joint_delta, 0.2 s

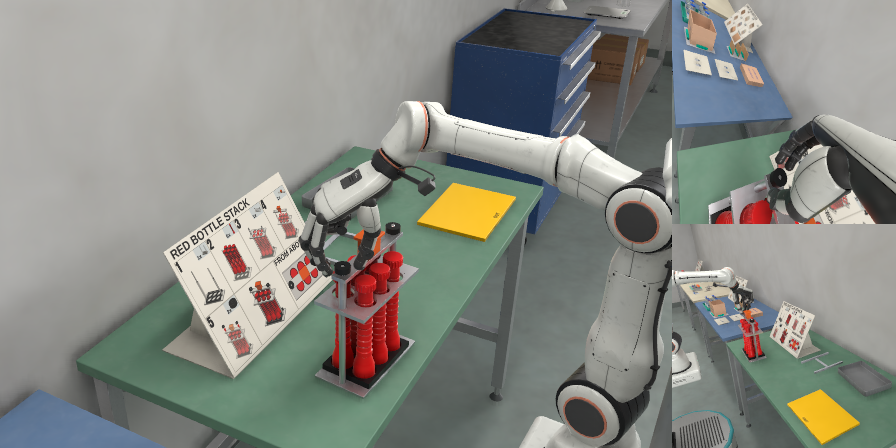R joints 11 -8 102 11 74 -84, 552 18 299, 5 -3 -100, 74 67 1, 41, tips 21 36 177, 33 97 178, 9 98 178, -14 57 94, -30 55 85. Torso joints 455. Base. Camera -76 1024 1052, 47 -73 -49, -84 -54 0

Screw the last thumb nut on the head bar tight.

R525577420490669263499t500500500i500500500m500500500r500500500l500501499 B500500500
